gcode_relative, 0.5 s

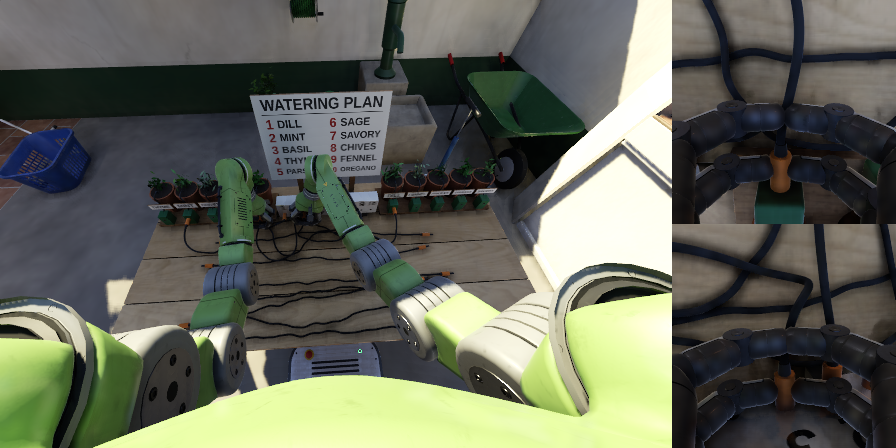R 552 89 46, -7 29 -96, -1 96 29, 0, tips 18 -3 130, 18 6 130, -18 12 130, -18 -12 130. L 551 250 41, -5 -1 -100, -1 100 -1, 0, tips 19 7 130, 18 -7 130, -18 -13 129, -18 9 129. Base. Camera 101 -2 743, 53 -3 -85, -6 -100 0

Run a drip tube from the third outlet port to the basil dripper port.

T1 G91 G1 X0.7 Y0.0 Z-0.4
T2 G91 G1 X-9.8 Y-0.4 Z-0.5
M100 (base) 0.2 0.1 -0.1
